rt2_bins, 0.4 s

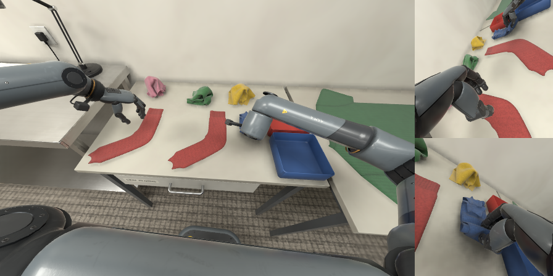R 549 -149 833, 14 -7 -99, 89 -44 16, 2, tips 18 43 121, 25 61 124, 6 62 124, -14 58 121. L 491 331 933, 0 0 -100, -71 70 0, 36, tips 17 -20 124, 26 -73 125, 6 -73 125, -15 -74 121. Base. Head 6 52. Camera 125 8 1313, 61 6 -79, 10 -99 0

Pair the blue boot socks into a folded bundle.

0 137 128 148 136 144 146 255 128 128 128 128 128 128 128 128 128 128 128 128 128 128 128 128 128 128 159 128 128 128 128 128 128 128 128 128 128 128 128 128 128 128 128 128
